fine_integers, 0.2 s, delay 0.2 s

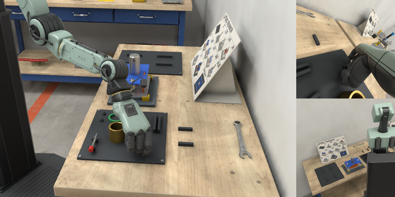R 777 -144 861, 3 -3 -100, 85 -52 4, 15, tips 22 32 129, 23 80 130, 8 52 90, -13 48 80. Base. Camera 1238 -874 1512, -45 76 -47, 86 51 1
77694,-14372,86127,27056,15162,241,1467,2213,3231,12863,2319,7982,13013,828,5235,8972,-1338,4842,7972,0,0,0

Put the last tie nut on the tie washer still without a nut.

77762,-14496,85237,27056,15153,251,1452,2205,3217,12863,2319,7985,13008,829,5235,8982,-1337,4841,7980,4,-1,-4
